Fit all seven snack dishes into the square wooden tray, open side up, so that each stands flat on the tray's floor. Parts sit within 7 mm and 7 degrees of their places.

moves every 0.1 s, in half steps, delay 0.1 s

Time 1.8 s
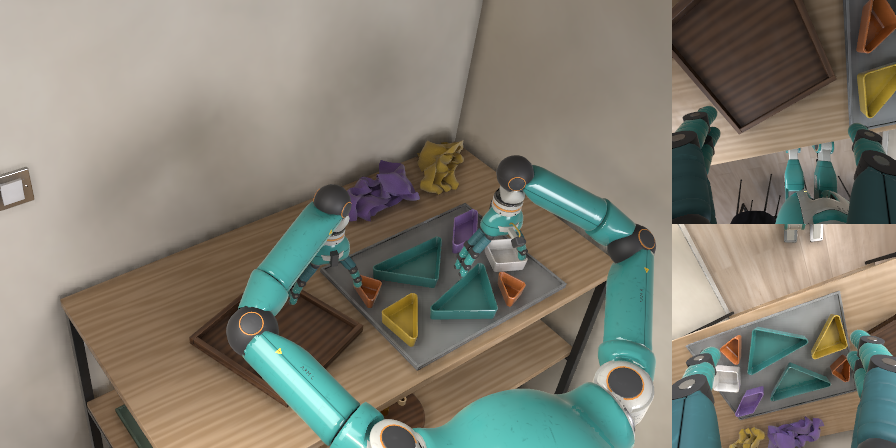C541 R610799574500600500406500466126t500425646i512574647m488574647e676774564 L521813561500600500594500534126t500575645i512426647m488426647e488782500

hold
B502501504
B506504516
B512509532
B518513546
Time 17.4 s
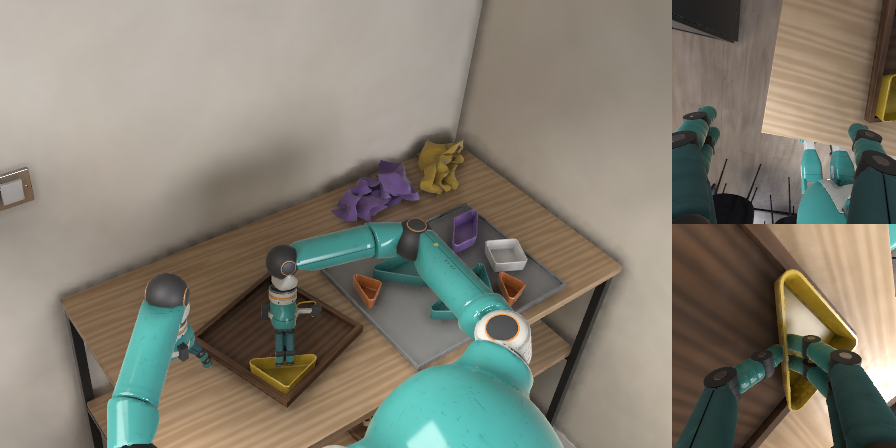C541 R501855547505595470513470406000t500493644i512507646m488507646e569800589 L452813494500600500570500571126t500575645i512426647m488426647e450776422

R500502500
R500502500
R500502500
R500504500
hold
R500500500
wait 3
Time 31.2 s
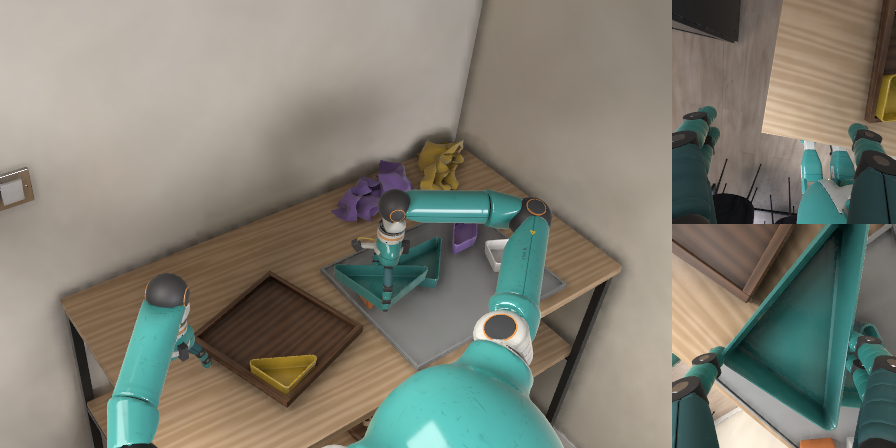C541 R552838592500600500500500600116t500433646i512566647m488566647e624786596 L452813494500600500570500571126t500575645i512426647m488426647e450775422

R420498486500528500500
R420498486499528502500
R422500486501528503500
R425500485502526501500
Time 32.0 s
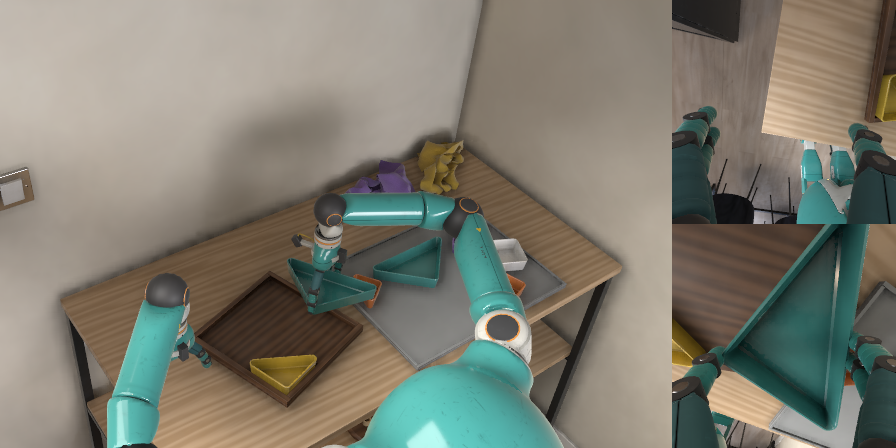C541 R518839586499600500541500591116t500433646i512566647m488566647e590790596 L452813494500600500570500571126t500575645i512426647m488426647e450776423

R451508491502520501500e453504487
R461518493502518501500e464508490
R478528497502518501500e482508495
R491534499502514501500
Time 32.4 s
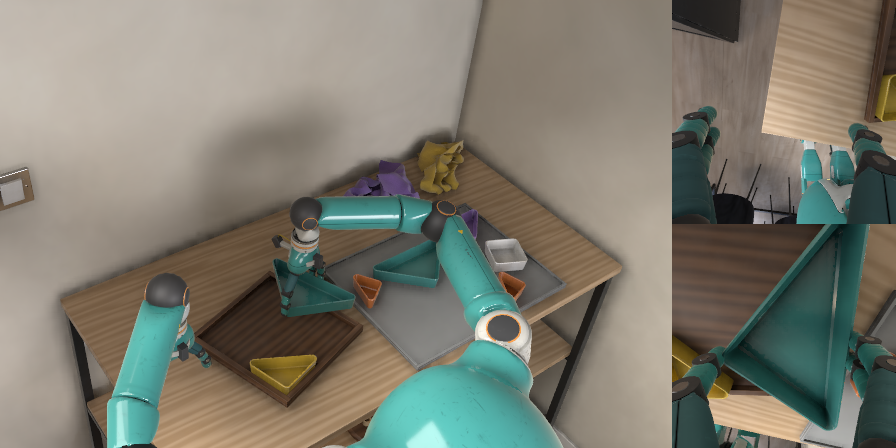C541 R508842584499600500554500584116t500433646i512566647m488566647e581792594 L452813494500600500570500571126t500575645i512426647m488426647e450776422

R498530499500508500500
R501522498
R503512499
hold
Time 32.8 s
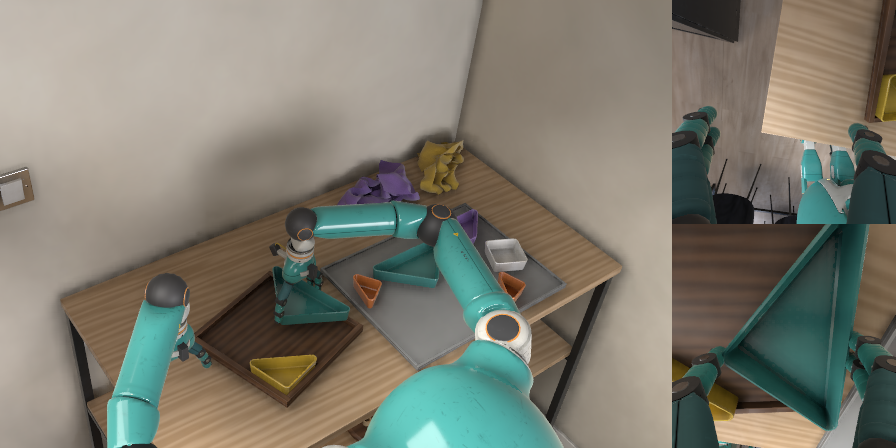C541 R507848584499600500559500581116t500433646i512566647m488566647e581794595 L452813494500600500570500571126t500575645i512426647m488426647e450776422

R500498500
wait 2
R499500502
R498504503500502500500
R498506503
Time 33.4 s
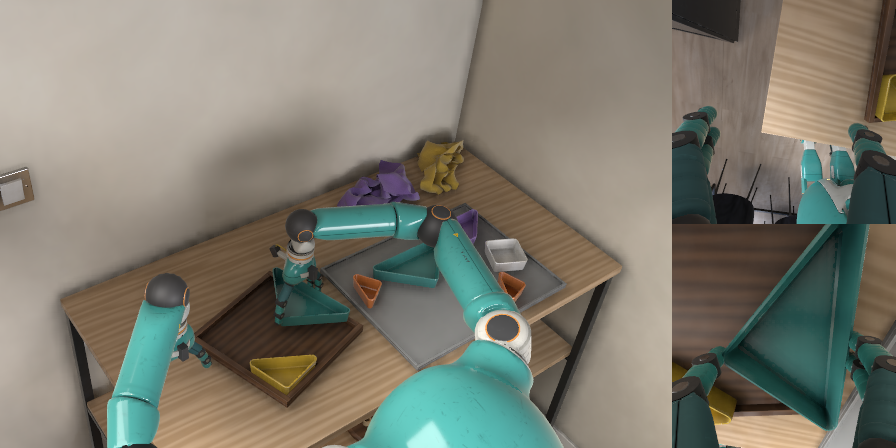C541 R507849585499600500559500581116t500433646i512566647m488566647e581795595 L452813494500600500570500571126t500575645i512426647m488426647e450776422

R498506503
R499506502
R499508502
R500508500
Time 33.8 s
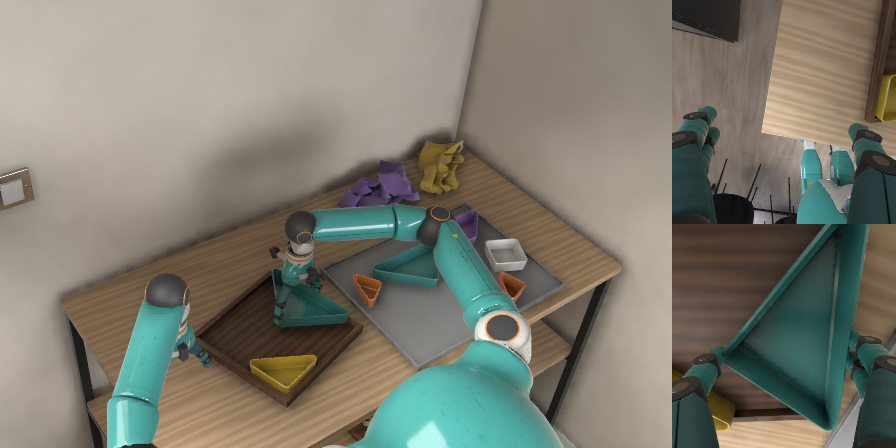C541 R507851585499600500560500580116t500433646i512566647m488566647e581796595 L452813494500600500570500571126t500575645i512426647m488426647e450776422

R500506500
R501506498
R501506498
R500506500
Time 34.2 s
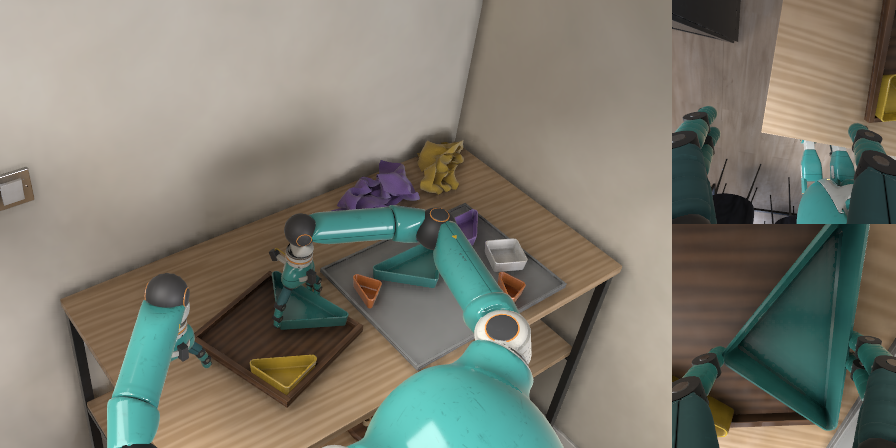C541 R507853585499600500559500580116t500433646i512566647m488566647e581796595 L452813494500600500570500571126t500575645i512426647m488426647e450776422

R500504500
R500502500
R500502500
hold
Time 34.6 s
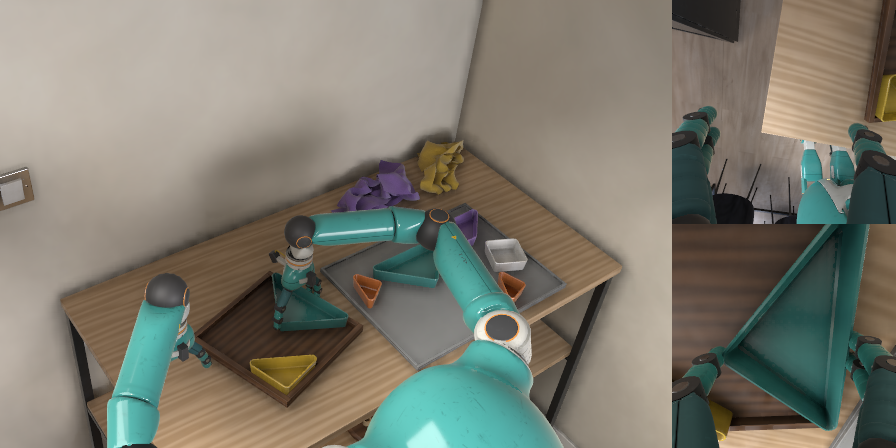C541 R507854585499600500559500580116t500433646i512566647m488566647e581797595 L452813494500600500570500571126t500575645i512426647m488426647e450776422

R500500500
R500500500
R500502500
hold
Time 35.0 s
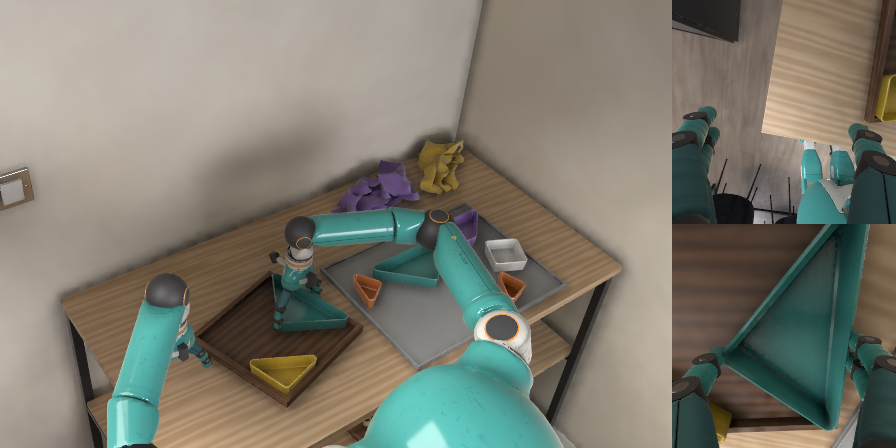C541 R507854585499600500559500580116t500433646i512566647m488566647e581797595 L452813494500600500570500571126t500575645i512426647m488426647e450776422

hold
R501500498500500500500
hold
R501500498
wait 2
R500502500500500500500t500517503i500486503m500486503
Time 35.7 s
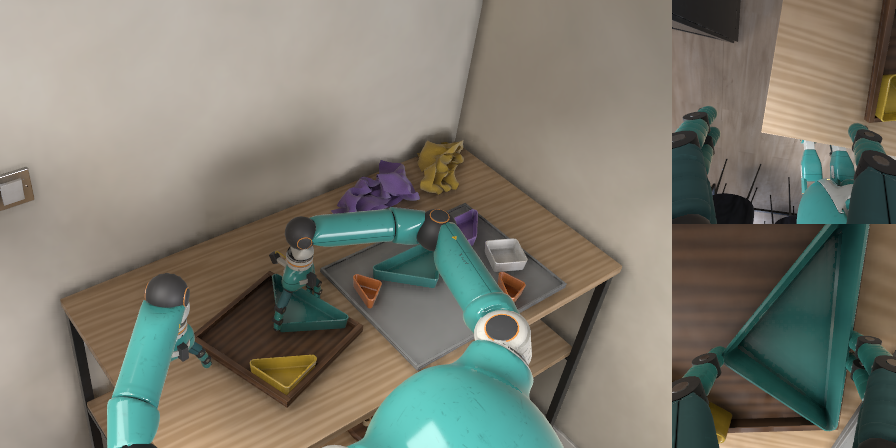C541 R507855585499600500560501580117t500433646i512566647m488566647e581797595 L452813494500600500570500571126t500575645i512426647m488426647e450776422

Rt500501500i500500501m500500501
Rt500499500i500501500m500501500
Rt500498500i500502500m500502500
Rt500497500i500503500m500503500
Rt500495500i500505500m500505500
Rt500495500
hold
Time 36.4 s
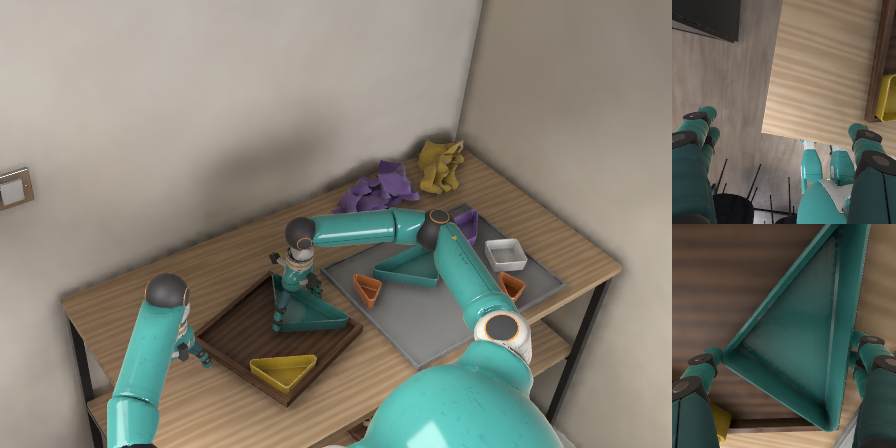C541 R507855585499600500559501580126t500425645i512574646m488574647e581798595 L452813494500600500570500571126t500575645i512426647m488426647e450776422

hold
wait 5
R501488498
R501476498
R500468500
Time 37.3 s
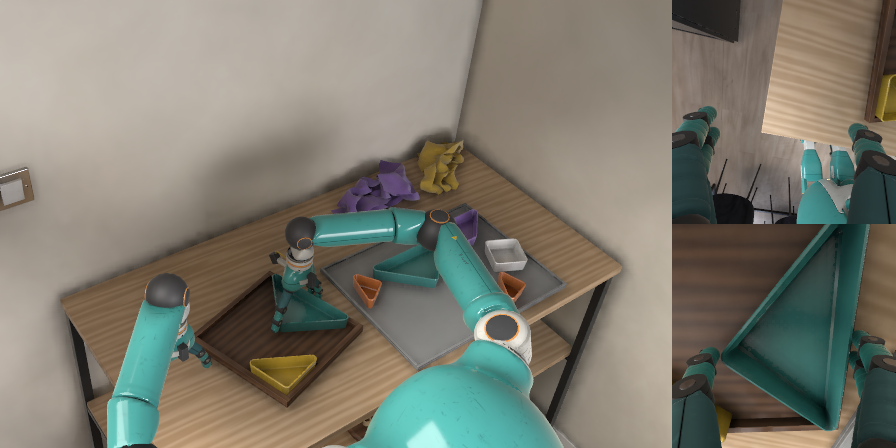C541 R507853585499600500559501580126t500425646i512574647m488574647e582796595 L452813494500600500570500571126t500575645i512426647m488426647e450776422

R502462501498498499500
R505454503500490500500
R512452508500484500500
R527460514500480500500
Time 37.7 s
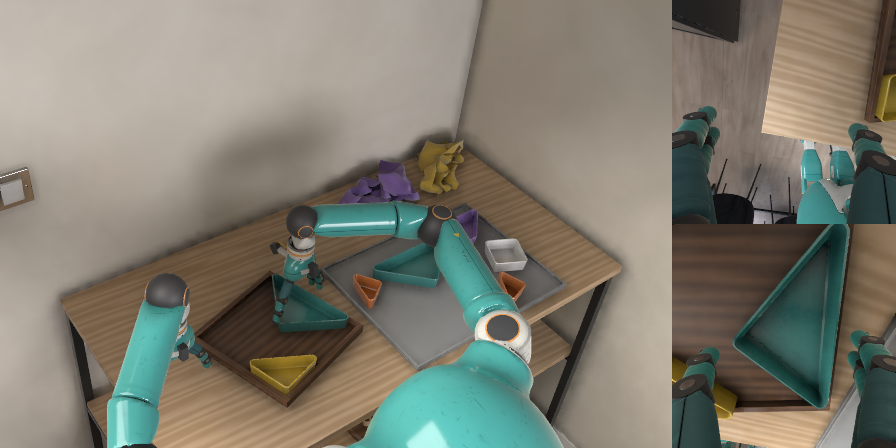C541 R508844585499600500555501583126t500425646i512574647m488574647e583792595 L452813494500600500570500571126t500575645i512426647m488426647e450776422

R545472523500480500500
R555484533500478500500e559488513
R562494537498476499500e560488512
R566500538499474497500
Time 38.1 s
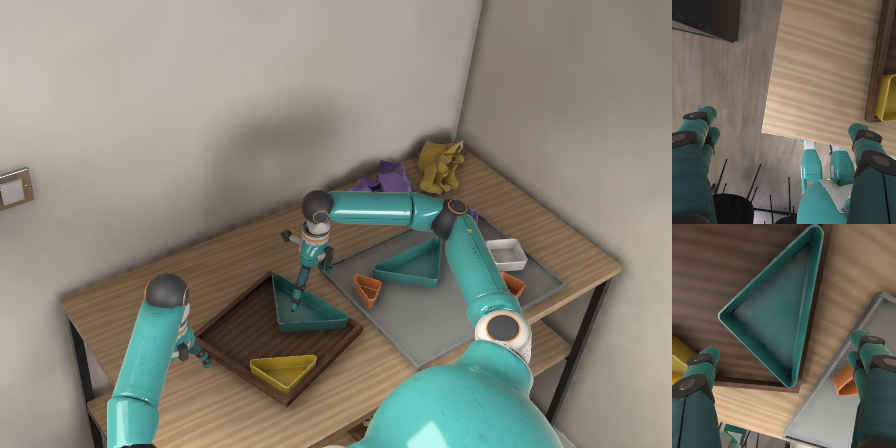C541 R520838592499600499539501592126t500425646i512574647m488574647e594790597 L452813494500600500570500571126t500575645i512426647m488426647e450776422

R569504537501472498500
R572500540500472500500
R576498542500472500500
R577498540500472500500
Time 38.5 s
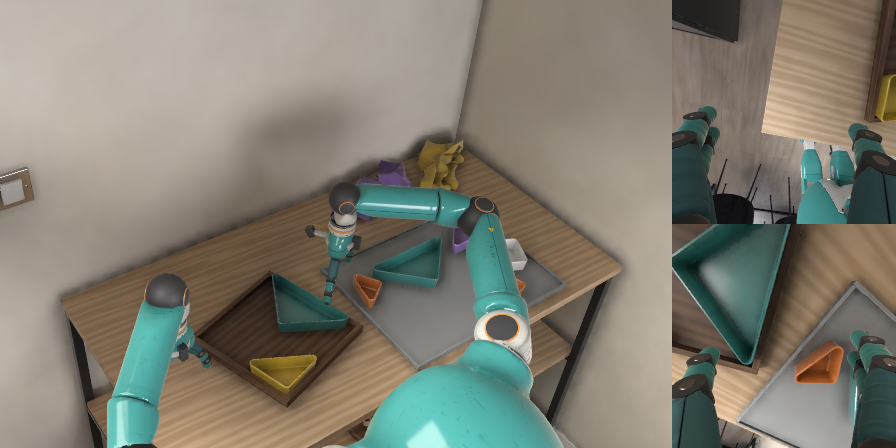C541 R533839600499600500521501598126t500425646i512574647m488574647e610789598 L452813494500600500570500571126t500575645i512426647m488426647e450776422

R575498539500470500500
R574498544500470500500
R573502545499470497500
R573502542499470497500
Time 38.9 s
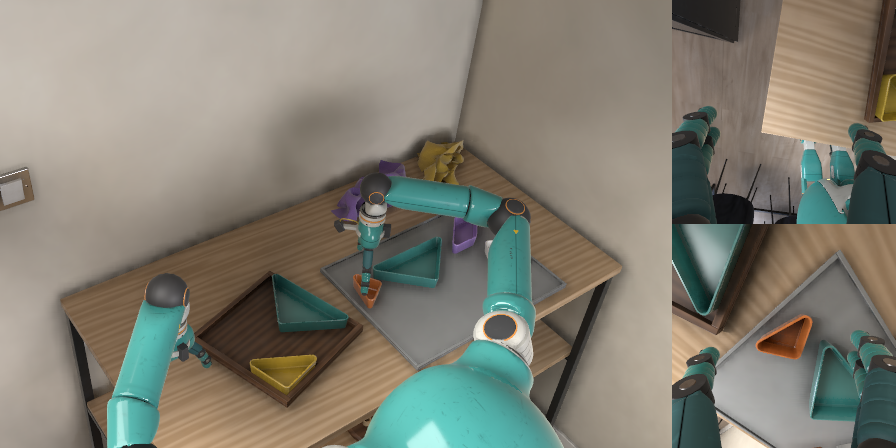C541 R550838609499600500498500600126t500425646i512574647m488574647e626788596 L452813494500600500570500571126t500575645i512426647m488426647e450776422

R571502539500470500500
R567500536500472500500
R563500536501472498500
R558500535500472500500
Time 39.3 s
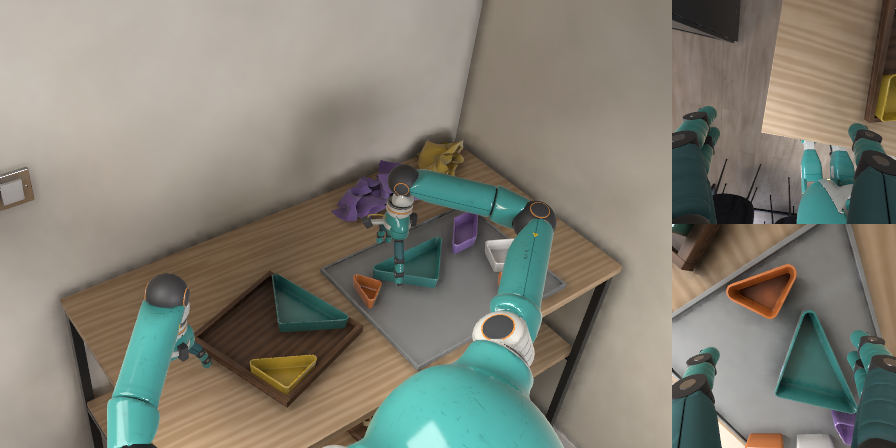C541 R566839617500600499476501597126t500425646i512574647m488574647e637786592 L452813494500600500570500571126t500575645i512426647m488426647e450776422

R558500532500474500500
R555500530500474500500
R549504528500476500500
R537516523501478498500
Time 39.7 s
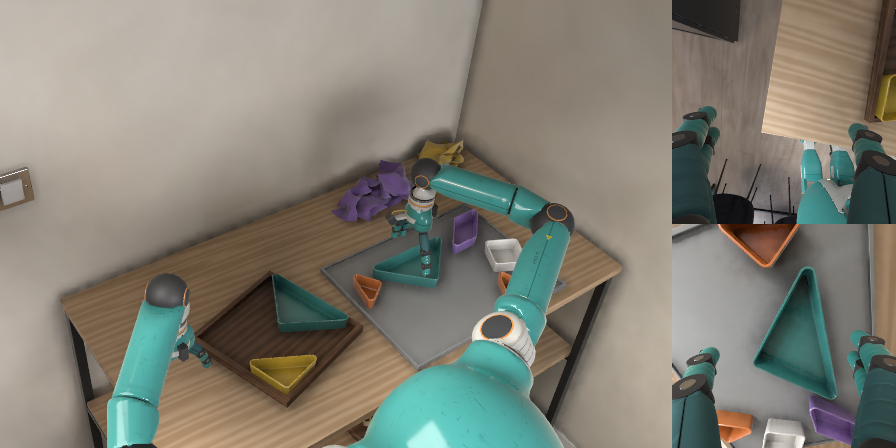C541 R578839624499600499457501590126t500425646i512574647m488574647e645784589 L452813494500600500570500571126t500575645i512426647m488426647e450776422

R523524516501478498500
R512526508500480500500
R503524502500484500500
R498516499500490500500
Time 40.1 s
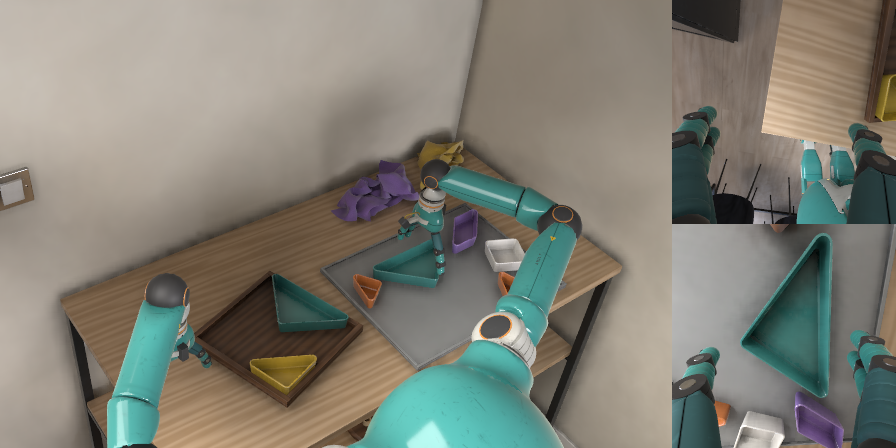C541 R583844627500600499443501582126t500425646i512574647m488574647e646784588 L452813494500600500570500571126t500575645i512426647m488426647e450776422

hold
hold
hold
R500504500
R502510501502500501500
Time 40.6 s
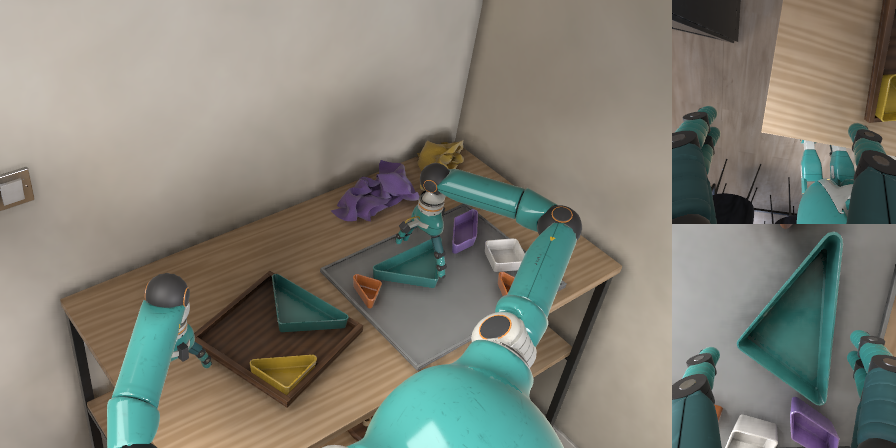C541 R582845627500600499441501580126t500425646i512574647m488574647e646785588 L452813494500600500570500571126t500575645i512426647m488426647e450776422

R502514501
R502518501
R502522501
R502524501
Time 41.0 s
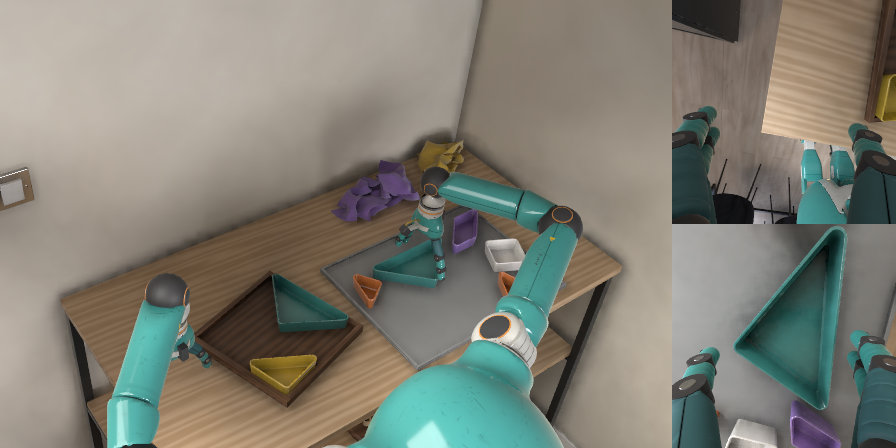C541 R583849627500600500441500580126t500425646i512574647m488574647e646785588 L452813494500600500570500571126t500575645i512426647m488426647e450776422

R500522500
R500520500
R500516500
R500512500
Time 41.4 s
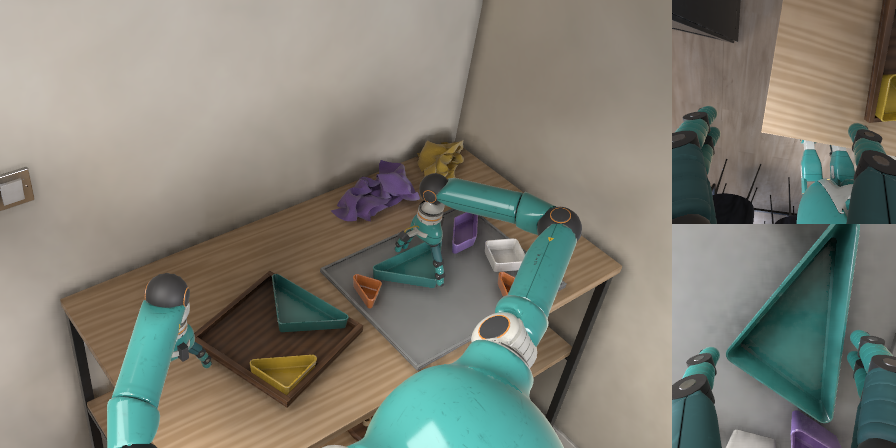C541 R583853627500600500441500580126t500425646i512574647m488574647e646786588 L452813494500600500570500571126t500575645i512426647m488426647e450776422

hold
R500502500
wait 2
Rt500505500i500495500m500495500
hold
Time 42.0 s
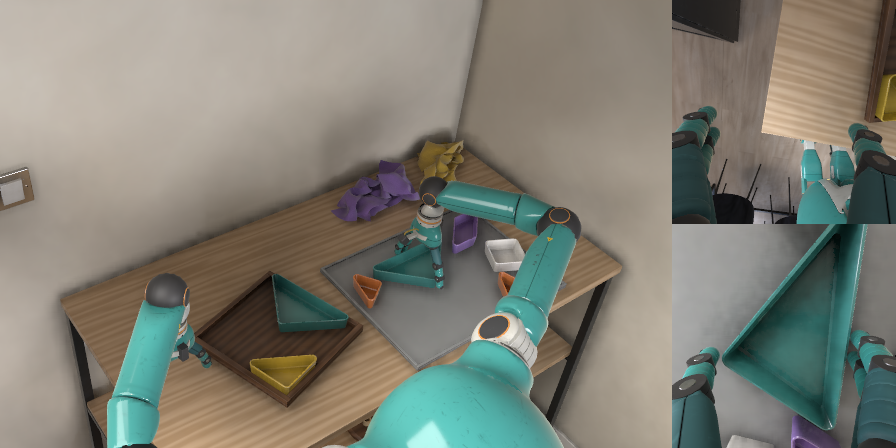C541 R583855627500600500441500580126t500427646i512571647m488571647e646786588 L452813494500600500570500571126t500575645i512426647m488426647e450776422

Rt500505500i500495500m500496500
Rt500504500i500496500m500496500
Rt500504500i500495500m500496500
Rt500499500i500499500m500501500
Rt500511503i500491502m500492502
Rt500525505i500482504m500482504
Rt500536504i500473504m500473504
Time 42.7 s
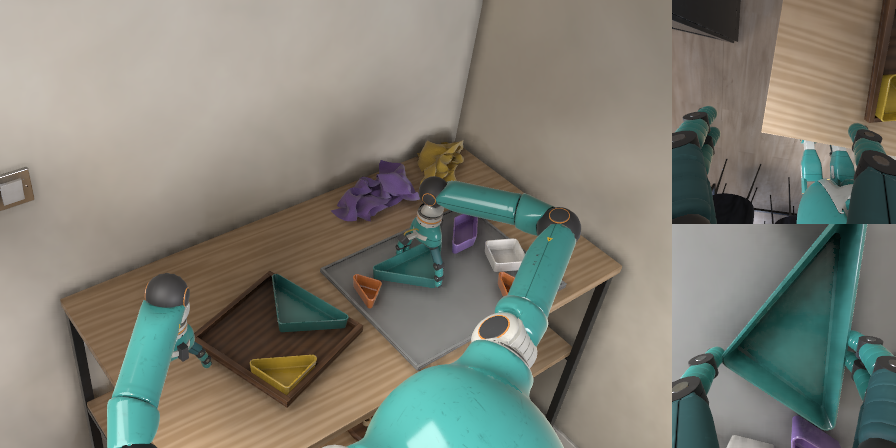C541 R583855627500600500441500581116t500433647i512566647m488566647e646786588 L452813494500600500570500571126t500575645i512426647m488426647e450776422

Rt500534503i500473504
Rt500535502i500472503m500473503
hold
R502500501503500499500
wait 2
R500490500
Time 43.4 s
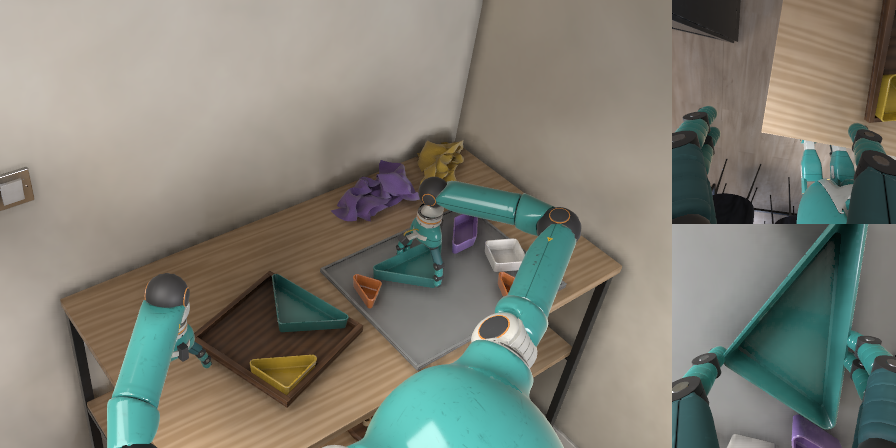C541 R583855627500600500441500581116t500433646i512566647m488566647e646786588 L452813494500600500570500571126t500575645i512426647m488426647e450776422

R500476500
R500466500
R498458499
R497452501
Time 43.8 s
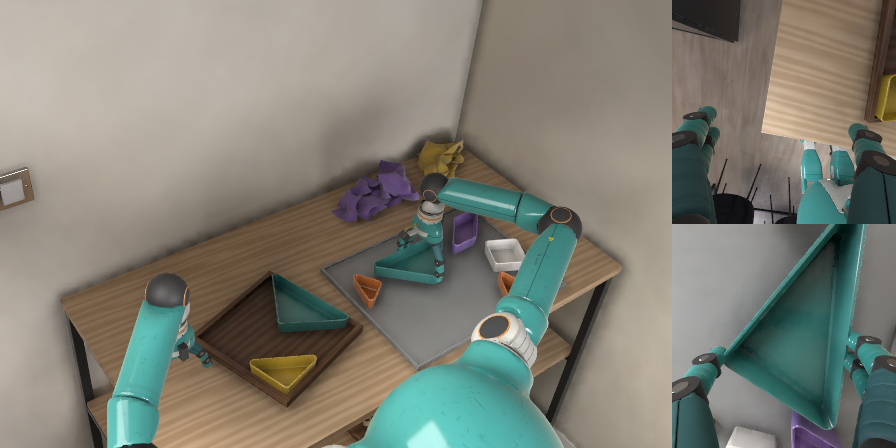C541 R583850628500600501441500581116t500433646i512566647m488566647e646785588 L452813494500600500570500571126t500575645i512426647m488426647e450776422

R496450499
R481456489500498500500
R461468478500496500500e479496510
R448480474500494500500
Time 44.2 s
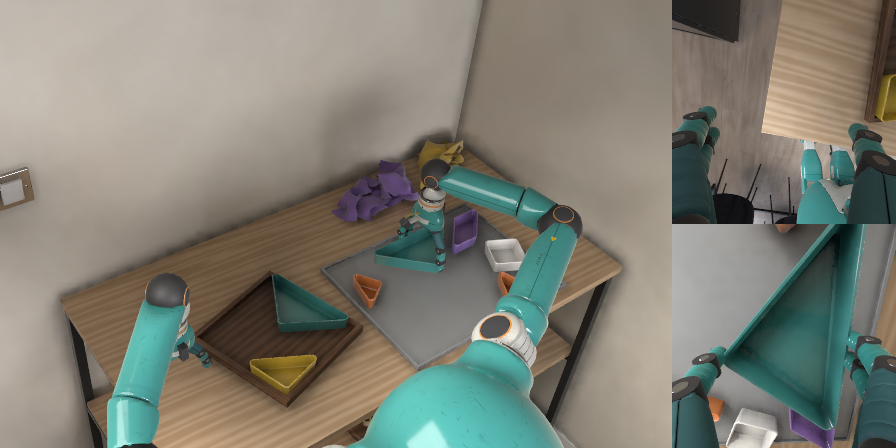C541 R580840626500600500440500580116t500433646i512566647m488566647e644784589 L452813494500600500570500571126t500575645i512426647m488426647e450776422

R440488471500494500500
R435496468500494500500
R432498465
R428496463499494502500
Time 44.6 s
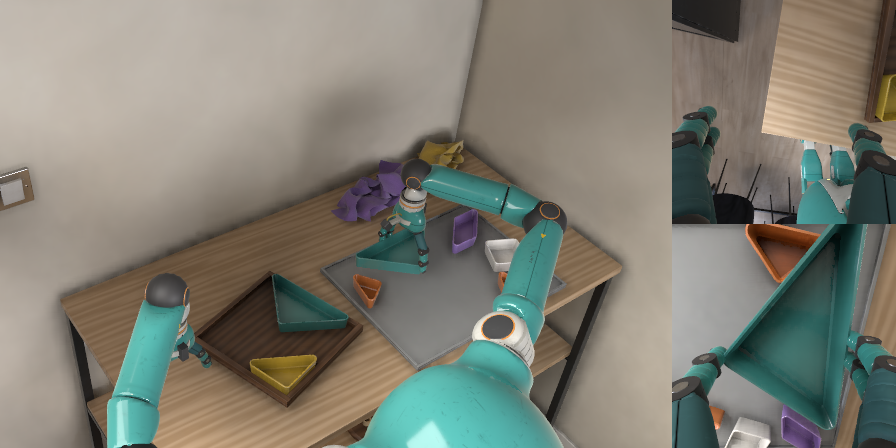C541 R566838619500600500437500577116t500433646i512566647m488566647e635786593 L452813494500600500570500571126t500575645i512426647m488426647e450776422

R426498464501494503500
R426500464502494501500
R424500463500494500500e432504514
R422498461500494500500
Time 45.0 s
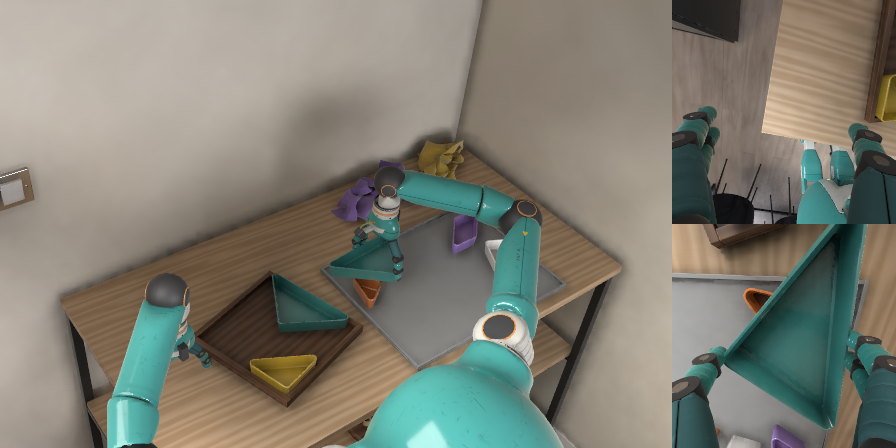C541 R548838610500600500433500574116t500433646i512566647m488566647e621789597 L452813494500600500570500571126t500575645i512426647m488426647e450776423

R421496460501492503500
R421496463501492503500
R422498466500494500500
R422498466500494500500
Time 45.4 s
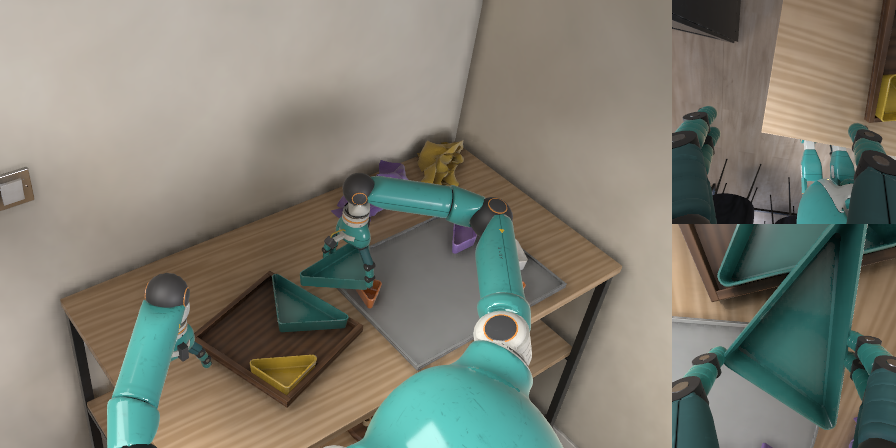C541 R532838603499600500429499571116t500433646i512566647m488566647e604791599 L452813494500600500570500571126t500575645i512426647m488426647e450776423

R420496465502494501500
R424496463502494501500
R427496462499494502500
R429498466499494502500e429496480
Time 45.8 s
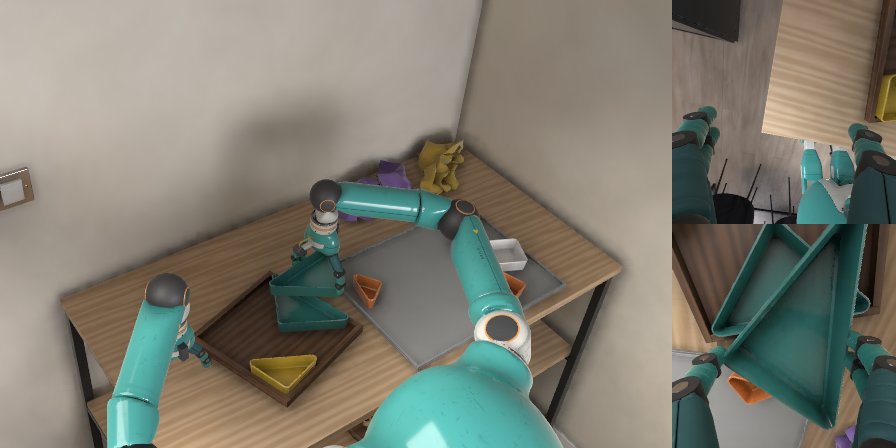C541 R513838594499600500426500567116t500433646i512566647m488566647e587792596 L452813494500600500570500571126t500575645i512426647m488426647e450776423

R430498467502494501500e434492477
R432498468502494501500
R435500468502494501500
R440500471502494501500
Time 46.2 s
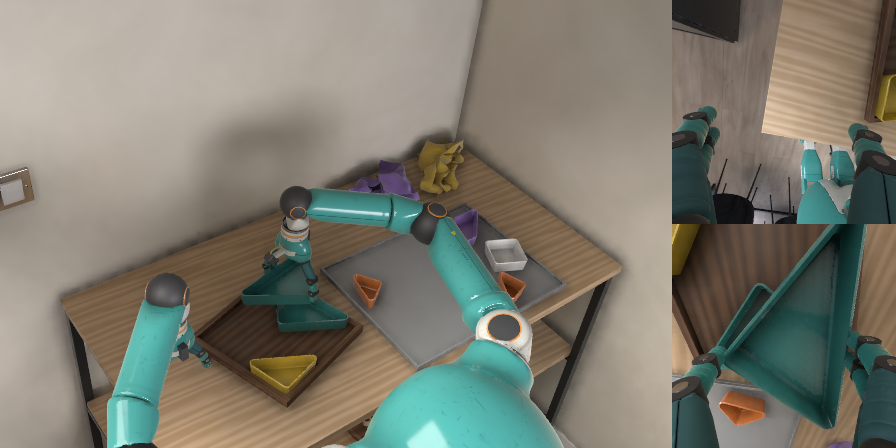C541 R498838587499600500423499564116t500433646i512566647m488566647e572791590 L452813494500600500570500571126t500575645i512426647m488426647e450775422

R445498477501494503500
R451498479499494502500
R457500478500496500500
R465510481502496501500
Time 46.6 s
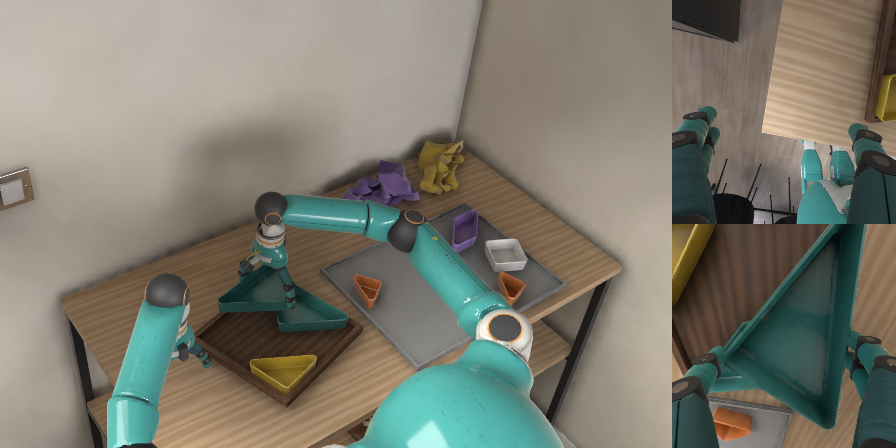C541 R488838583499600499421500561116t500433646i512566647m488566647e561792584 L452813494500600500570500571126t500575645i512426647m488426647e450775422

R473518486
R486522493
R496520499
R500512500
